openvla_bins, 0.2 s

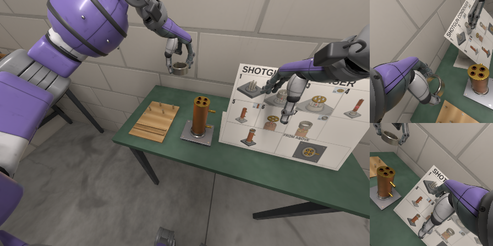R 240 -54 331, 0 65 76, 3 -76 65, 96, tips 15 -12 123, 21 106 124, 4 106 125, -13 107 122. L -16 -197 430, 0 64 77, -81 45 -38, 54, tips 15 -10 124, 23 -80 125, 6 -79 126, -10 -43 56. Head 17 50. Camera 450, 0 -65 -76

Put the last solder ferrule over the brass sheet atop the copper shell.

128 128 128 128 128 128 255 128 128 128 128 128 128 128 128 128 128 128 128 148 151 109 129 134 134 105 128 128 128 128 128 128 128 128 128 128 128 128 128 128
